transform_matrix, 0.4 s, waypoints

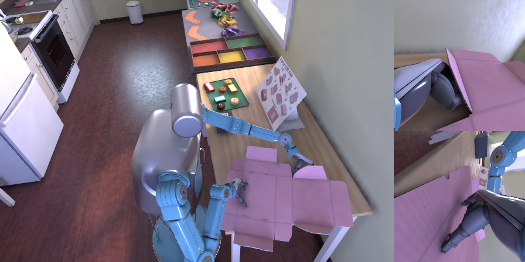R 375 -24 10, 63 -4 -78, 6 100 1, 75, tips 13 -16 121, 13 105 124, 6 44 74. L 673 71 14, -8 -81 -58, -100 10 0, 1, tips 16 -35 105, 18 -60 108, 6 -43 75. Base. Camera 314 -747 1166, -14 70 -70, 99 10 -9
right matrix: -0.775 0.065 0.629 0.375 0.055 0.998 -0.035 -0.024 -0.630 0.007 -0.777 0.010; gripper: 0.075; thumb: 0.013 -0.016 0.121; index: 0.013 0.105 0.124; middle: 0.006 0.044 0.074
left matrix: -0.061 -0.995 -0.078 0.673 -0.572 0.099 -0.814 0.071 0.818 -0.005 -0.575 0.014; gripper: 0.001; thumb: 0.016 -0.035 0.105; index: 0.018 -0.060 0.108; middle: 0.006 -0.043 0.075
base: 0.000 0.000 0.000

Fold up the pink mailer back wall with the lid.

right matrix: -0.788 0.047 0.614 0.373 0.037 0.999 -0.029 -0.025 -0.614 0.000 -0.789 -0.002; gripper: 0.060; thumb: 0.025 -0.003 0.126; index: 0.024 0.106 0.124; middle: 0.006 0.044 0.075
left matrix: -0.072 -0.992 -0.108 0.674 -0.568 0.129 -0.813 0.064 0.820 0.003 -0.573 0.019; gripper: 0.004; thumb: 0.019 -0.032 0.107
